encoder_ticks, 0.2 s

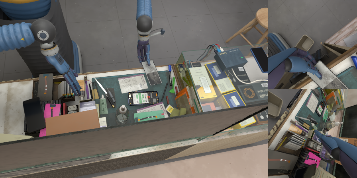R joints 106 10 -88 107 70 -91 26, 613 161 163, 19 -51 -84, 50 78 -37, 32, tips 62 120 84, 27 162 110, 4 172 117, -18 163 112. L joints -32 59 46 128 66 -89 -160, 475 659 4, 81 9 -58, 58 7 81, 30, tips 15 -19 144, 23 -64 142, 6 -64 142, -10 -65 137. Torso joints 232. Camera 1084 365 962, -42 17 -89, 18 98 10
3251,2157,1051,3261,2846,1014,2346,32,62,120,84,27,162,110,4,172,117,-18,163,112,1688,2715,2574,3508,2797,1036,228,30,15,-19,144,23,-64,142,6,-64,142,-10,-65,137,232

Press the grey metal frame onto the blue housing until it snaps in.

3251,2158,1051,3262,2847,1014,2346,33,62,120,84,27,164,108,4,173,117,-18,162,112,1695,2728,2562,3497,2799,1043,232,22,14,-24,144,23,-59,142,6,-59,142,-10,-60,137,232
